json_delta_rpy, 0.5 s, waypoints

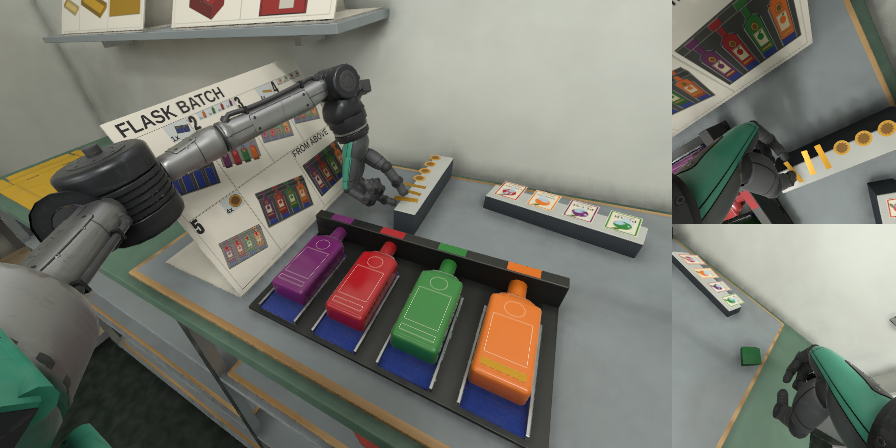R 520 -318 143, 0 0 -100, 100 -2 0, 3, tips 18 34 106, 18 60 108, 6 44 74, -10 40 66, -21 39 59. L 627 237 66, 12 -80 -59, 9 -58 81, 7, tips 15 -31 125, 15 -63 125, 6 -44 75, -10 -40 66, -22 -39 60. Base. Head 31 29. Camera 157 47 391, 65 46 -61, 51 -85 -9

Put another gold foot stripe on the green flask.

{"right": {"position": {"x": -0.1, "y": -0.1, "z": -0.3}, "thumb": {"thumb_x": 0.0, "thumb_y": 0.0, "thumb_z": 0.1}, "index": {"index_x": -0.1, "index_y": -0.3, "index_z": 0.2}, "middle": {"middle_x": -0.4, "middle_y": 0.0, "middle_z": -0.4}, "ring": {"ring_x": 0.0, "ring_y": 0.0, "ring_z": -0.3}, "little": {"little_x": -0.6, "little_y": 0.0, "little_z": -0.7}}, "left": {"position": {"x": 0.2, "y": -1.4, "z": 0.1}, "thumb": {"thumb_x": 0.1, "thumb_y": -0.1, "thumb_z": 0.0}, "index": {"index_x": 0.5, "index_y": 0.1, "index_z": 0.1}, "middle": {"middle_x": -0.1, "middle_y": 0.1, "middle_z": 0.0}, "ring": {"ring_x": -0.1, "ring_y": -0.4, "ring_z": -0.4}, "little": {"little_x": 0.4, "little_y": -0.7, "little_z": -0.4}}}
